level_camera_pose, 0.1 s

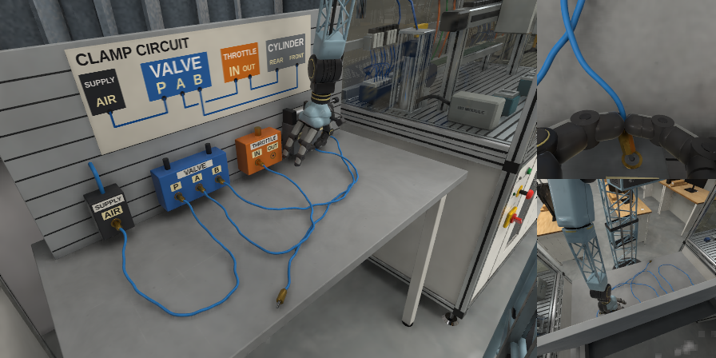R 127 493 1029, -9 99 11, -78 0 -63, 0, tips 0 -14 159, 30 103 172, 0 8 162, -30 102 172. Base. Camera 555, -3 51 86, 100 6 0
R532623507491599511422500437000t500500500i500500500m500500500r500500500 B500500500

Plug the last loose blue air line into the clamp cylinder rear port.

R531622507490599511423499436001t500506497i500501499m500492495r500502499
